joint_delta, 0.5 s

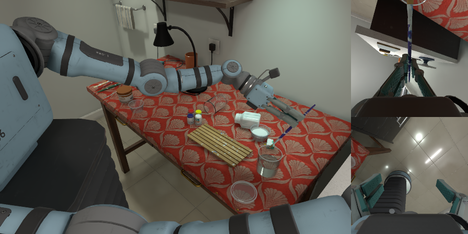R joints 70 0 45 0 -115 0, 553 -212 260, 0 0 -100, 0 -100 0, 120. L joints 54 18 36 63 -50 131, 693 269 221, 79 -42 -45, 36 91 -21, 6. Torso joints 384. Camera 417 -304 651, -10 80 -59, 99 7 -7

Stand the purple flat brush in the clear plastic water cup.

R503500502500494500500 L497508583455456584494 T468
